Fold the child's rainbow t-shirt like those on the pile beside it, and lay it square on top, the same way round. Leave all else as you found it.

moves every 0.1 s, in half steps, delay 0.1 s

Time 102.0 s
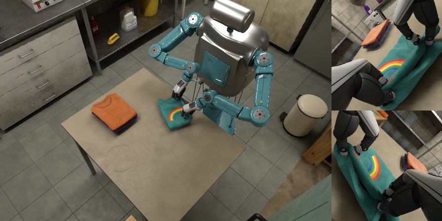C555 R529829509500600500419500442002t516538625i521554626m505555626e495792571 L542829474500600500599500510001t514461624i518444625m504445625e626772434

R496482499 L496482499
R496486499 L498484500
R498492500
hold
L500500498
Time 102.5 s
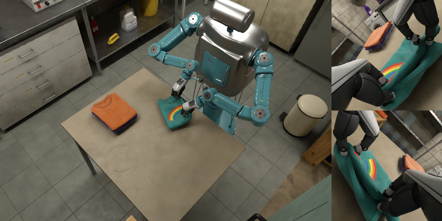C555 R528825508500600500419500442002t516538625i521554626m505555626e494791570 L542826474500600500599500510001t514461624i518444625m504445625e625770434

hold
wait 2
R498494500 L498492498500498500500
R496486499500498502500e493488496 L495484497
R493480496e491484494 L495478497500498502500
R491478494500498502500e491484494 L495476497499498504500
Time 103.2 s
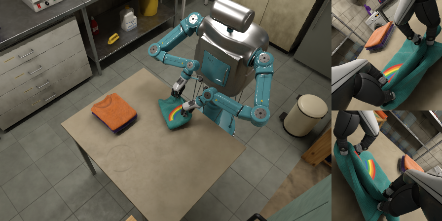C555 R528823508499600500419499441002t516538625i521554626m505555626e493789569 L541824473500600500599500511001t514461624i518444625m504445625e625769433

R491474494498496502500e491484494 L495474497499496504500
R491470494497496503500e489480494 L495474495500496502500
R489468494499496504500e488476491 L493472494500496502500
R488468491499494504500e488474491 L493470492499494504500
R486468489499494504500e483466492 L494468490497494503500
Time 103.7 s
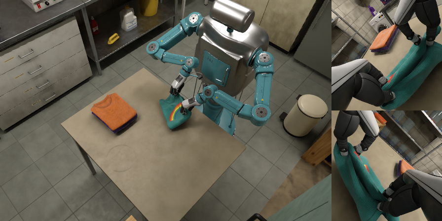C555 R525816506496600499421496439002t516538625i521554626m505555626e490784567 L539816472497600499599503514001t514461624i518444625m504445625e624766433

R485466486497494503500e479454491 L492466490497494503500
R483464486497492503500e477446493 L492462490497492505500
R483464484499492504500e477444495 L492462490497492505500i501519491
R483464484499492506500e480442496 L492464488497492503500
R481464484497490505500e484444501 L492466488497490505500
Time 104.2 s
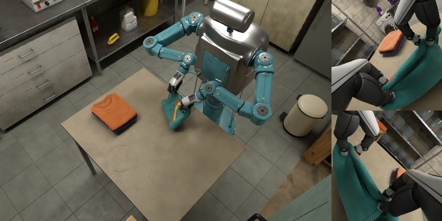C555 R521807502493600497426492434002t516538625i521554626m505555626e485770565 L537807469493600496598508521001t516461625i524445625m504445626e623762432

R481464482497490505500e485456503 L492466488497490505500i494517492m500512494
R480464481497490505500e489468506 L492464488497490505500i493515493
R480464479497488505500e490474508 L493462486497490505500
R482466480495488505500e492476510 L493464486497488505500i494516492
R480466479495488505500t503533484 L493466486497488505500i495517492
